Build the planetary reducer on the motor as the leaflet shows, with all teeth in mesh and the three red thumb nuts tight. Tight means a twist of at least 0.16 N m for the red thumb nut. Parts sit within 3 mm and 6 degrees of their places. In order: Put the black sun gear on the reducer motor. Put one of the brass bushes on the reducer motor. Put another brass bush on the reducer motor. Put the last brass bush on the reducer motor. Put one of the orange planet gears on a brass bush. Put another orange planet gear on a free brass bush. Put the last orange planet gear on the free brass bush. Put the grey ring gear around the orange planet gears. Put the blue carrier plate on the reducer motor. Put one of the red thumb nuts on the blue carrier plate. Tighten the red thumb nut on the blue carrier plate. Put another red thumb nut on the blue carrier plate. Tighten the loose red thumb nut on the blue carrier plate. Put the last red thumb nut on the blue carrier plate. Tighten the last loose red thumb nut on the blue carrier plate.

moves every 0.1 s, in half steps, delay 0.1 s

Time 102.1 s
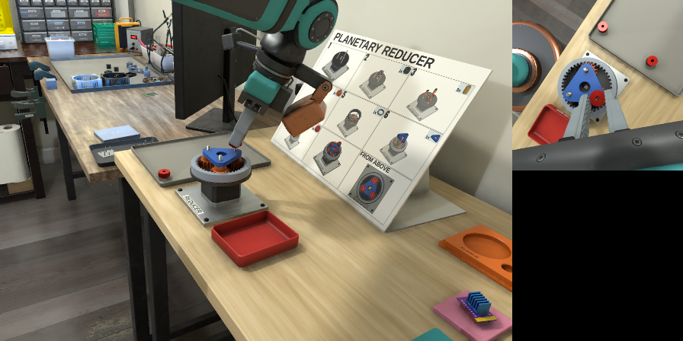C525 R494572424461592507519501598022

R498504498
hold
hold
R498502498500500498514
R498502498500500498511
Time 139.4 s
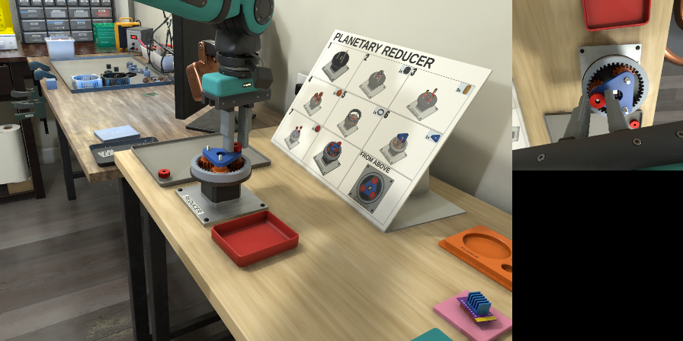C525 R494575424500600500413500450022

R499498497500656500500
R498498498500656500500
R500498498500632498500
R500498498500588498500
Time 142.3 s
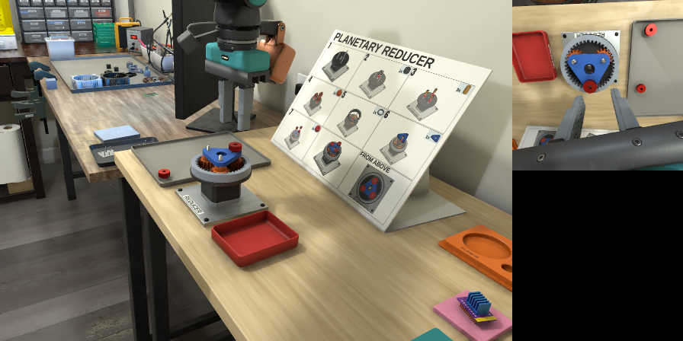C525 R493565430500600500427500569038

R487510570500450500500
R488518570500448500500
R489522567500448500500
R488526568501448502500
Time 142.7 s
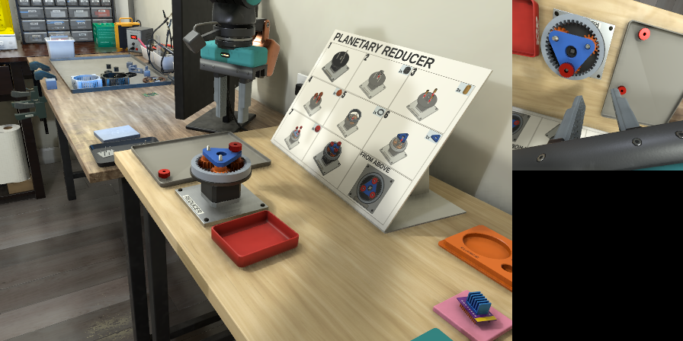C525 R491567441500600499411500546038

R489532565503450501500
R490540561503450501500
R490546555502450499500
R492554544500448500500
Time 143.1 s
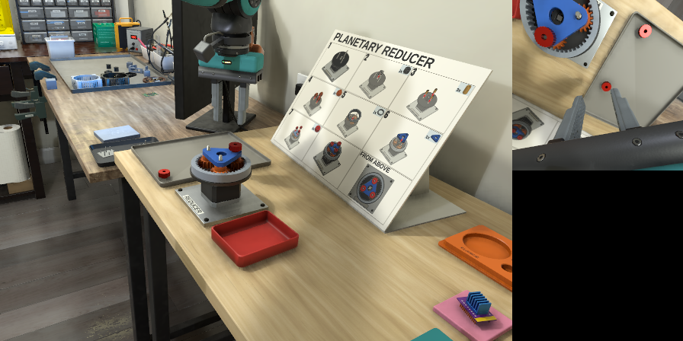C525 R489573451500600500402500521038

R491560537500450500500
R493566521500454500500
R497568512502460500500
R498562502502472500500
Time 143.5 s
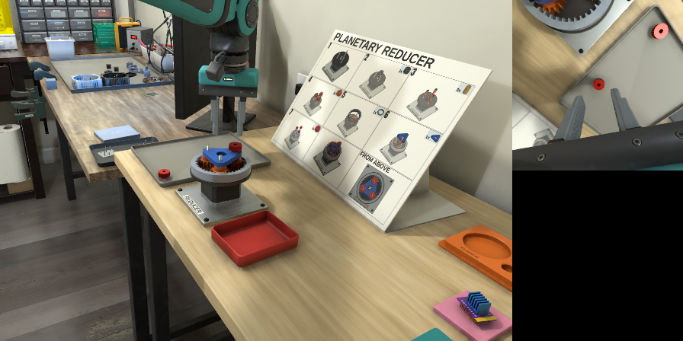C525 R488583456500600499400500495038

R498550500
R496534498
hold
hold
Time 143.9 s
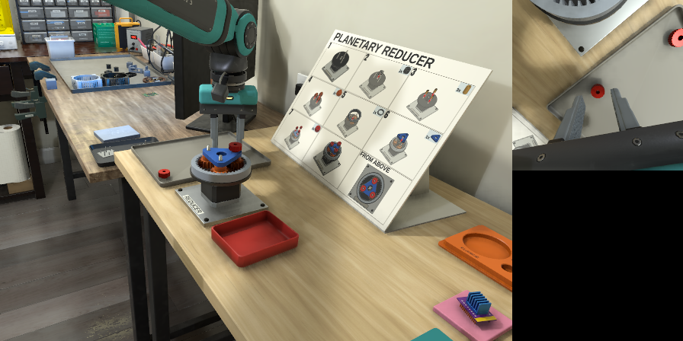C525 R488590456500600500401500488038

hold
R500498498
hold
R500500498
R500510500
R500520502
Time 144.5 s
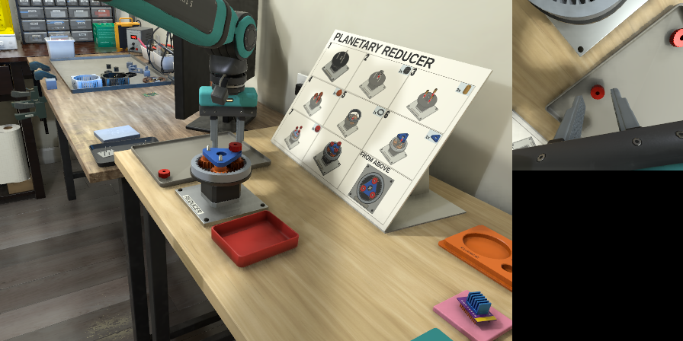C525 R488591456500600500401500488038

R500528502
R500530502
R500528500
R498522500
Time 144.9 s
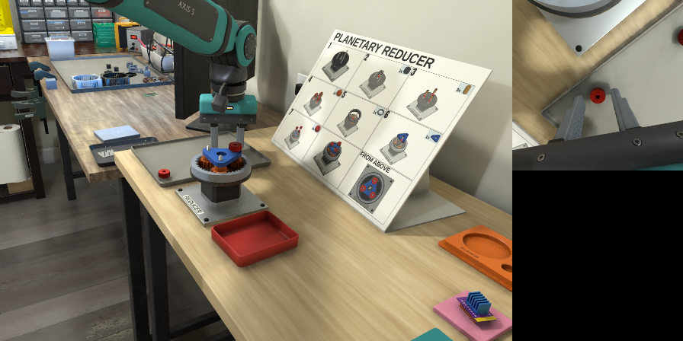C525 R488596457500600500401500488038

R498514500
hold
hold
hold
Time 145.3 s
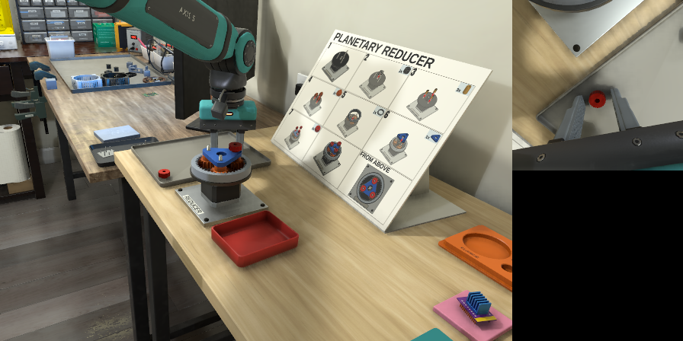C525 R488598457500600500401500488038

hold
R500498498500500500462
hold
hold
hold
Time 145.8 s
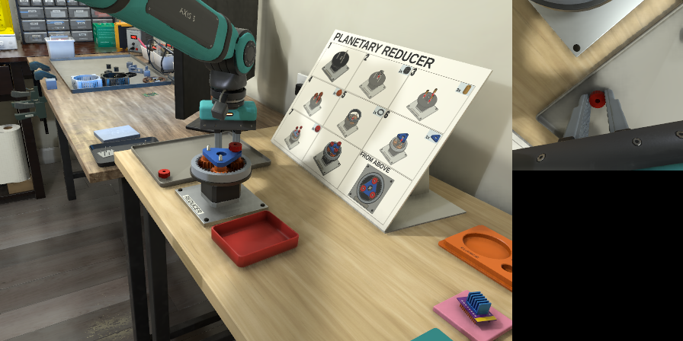C525 R488598457500600500401500488022

R498486498
R498466498
R498446498
R500430498
R500436500
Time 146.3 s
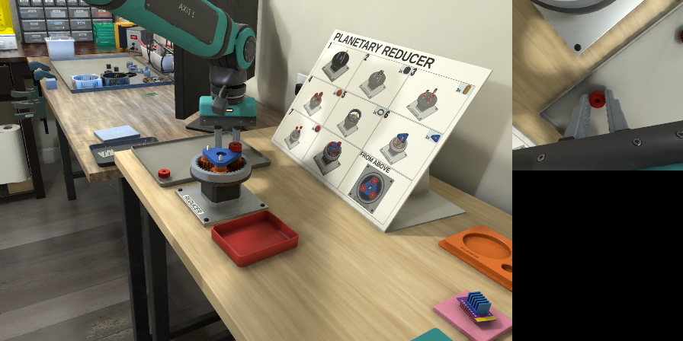C525 R488593457500600500401500488022

R500456498
hold
hold
hold
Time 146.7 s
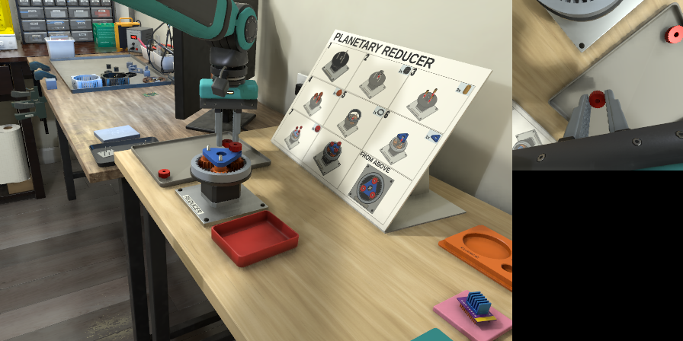C525 R488587457500600500401500488022

hold
R497468490500488500500
R494440479500474500500
R490414454500460500500
R485406429500454500500
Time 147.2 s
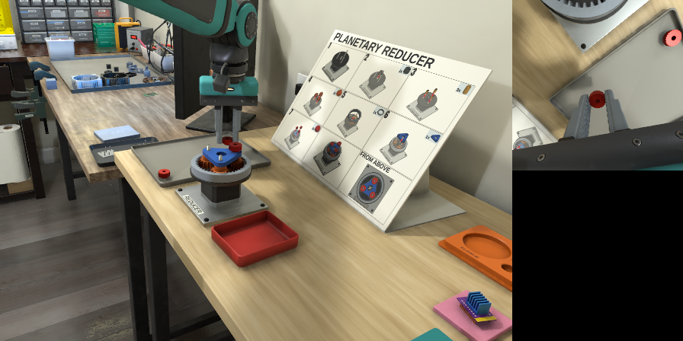C525 R488582456500600500402500481022

R481410402500452500500
R477422385500450500500
R474436373500448500500
R474452375500448500500
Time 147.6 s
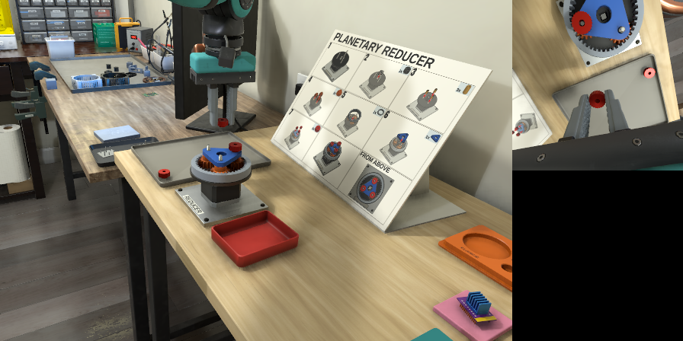C525 R485569441500600501410500457022

R479484394498452499500
R483516421497460501500
R489538453497472500500
R495542478
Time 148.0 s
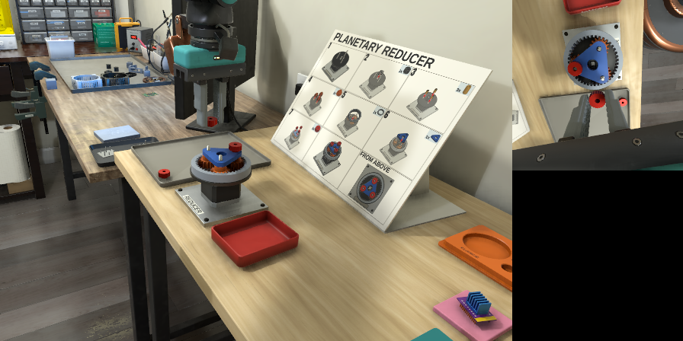C525 R482567426500600500424500435022

R498530490
hold
hold
R499500499
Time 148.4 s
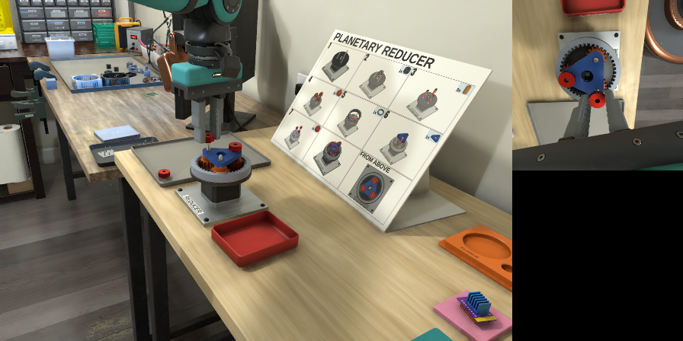C525 R482572424500600500427500432022

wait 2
R500504497
R500508497
R500512497
R500510497
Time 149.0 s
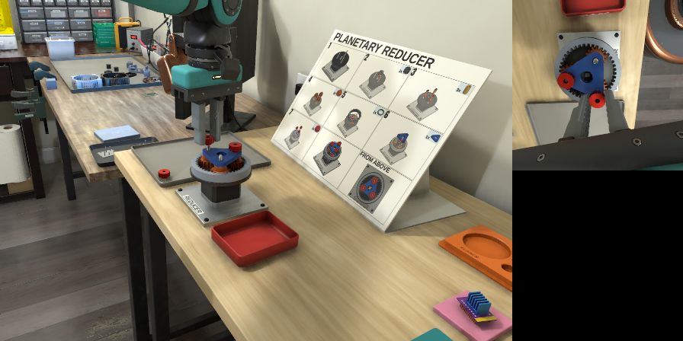C525 R482573424500600500427500432022

R500508497
R500508497
R499502499
R499502499
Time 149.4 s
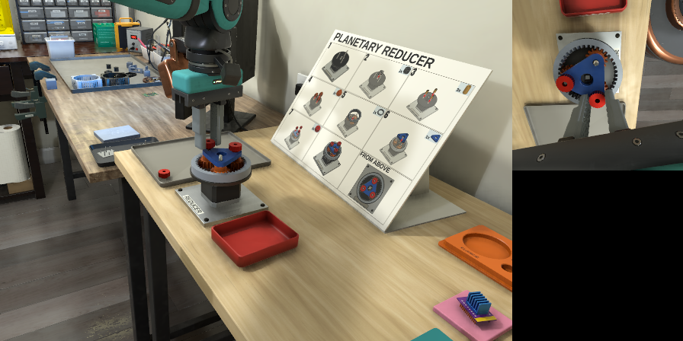C525 R482574424500600500427500432022

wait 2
R499502499500542500500
R499502499500586500500
R498502499500622500500
R499502497500638500500
R501502498500642500500
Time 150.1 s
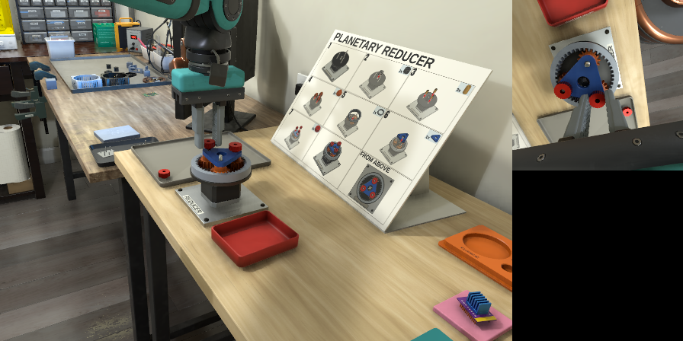C525 R482574424500600500405500467022

R500502498500644500500
R500502498500644500500
R500502498500644500500
R499502498500644500500
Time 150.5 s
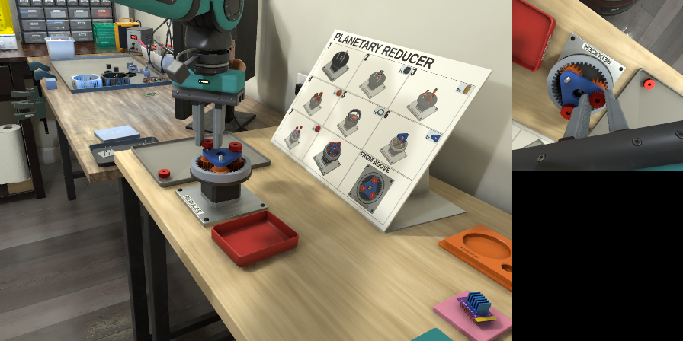C525 R482574424500600500409500542022

R499502498500644500500
R500502497500646500500
R500502497500646500500
R499502497500646500500
